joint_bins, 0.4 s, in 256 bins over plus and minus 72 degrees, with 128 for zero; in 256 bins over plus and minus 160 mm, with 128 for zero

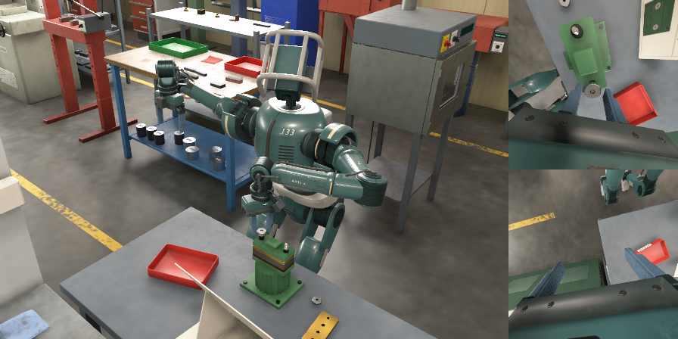R joints 149 72 -110 115 -57 115 -132, 308 -331 1164, 0 0 -100, 0 100 0, 110. L joints 102 49 -91 114 100 -94 -52, 408 185 1003, 0 0 -100, 89 -46 0, 38. Torso joints 366. Base. Camera 1287 913 1867, -66 -57 -50, -65 76 0

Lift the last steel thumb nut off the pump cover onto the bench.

128 128 128 128 128 128 128 255 125 128 132 128 126 126 38 89 128 128 128 128
